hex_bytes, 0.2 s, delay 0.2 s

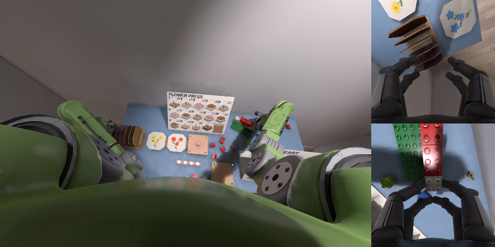R 524 821 351, 0 100 0, 53 -1 85, 25, tips 18 -19 146, 18 22 146, -18 5 141, -18 -5 141. L -443 675 246, 0 100 -1, -54 0 -84, 58, tips 19 37 146, 18 -37 147, -18 -37 147, -18 37 146. Base. Camera 1666, 0 91 42, 100 0 0

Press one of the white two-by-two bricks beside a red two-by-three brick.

8037FF828800800800EC08008008008008008008008008008008008008008008008008008008B5800800800800800800800800800800800800800800800
